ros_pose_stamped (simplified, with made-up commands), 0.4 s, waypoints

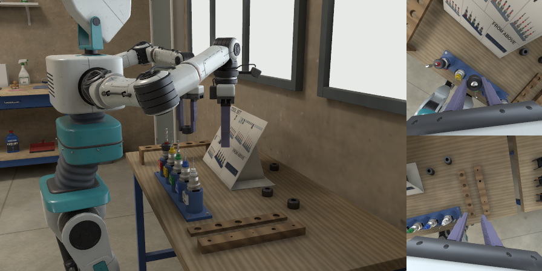R 350 -411 293, 0 0 -100, -50 -87 0, 40. L 411 -10 244, 1 0 -100, 59 -80 1, 42. Base. Camera -201 -1365 580, 44 87 -24, 89 -45 -1
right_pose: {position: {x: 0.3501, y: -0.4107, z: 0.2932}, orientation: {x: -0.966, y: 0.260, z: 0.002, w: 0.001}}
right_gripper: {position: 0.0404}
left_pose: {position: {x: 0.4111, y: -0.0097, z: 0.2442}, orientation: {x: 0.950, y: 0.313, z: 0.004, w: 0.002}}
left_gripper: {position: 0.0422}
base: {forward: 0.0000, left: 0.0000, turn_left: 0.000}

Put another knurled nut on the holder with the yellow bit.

right_pose: {position: {x: 0.3499, y: -0.4108, z: 0.2931}, orientation: {x: -0.966, y: 0.260, z: 0.001, w: 0.000}}
left_pose: {position: {x: 0.3698, y: 0.0436, z: 0.2694}, orientation: {x: 0.811, y: 0.584, z: 0.000, w: -0.002}}
left_gripper: {position: 0.0322}
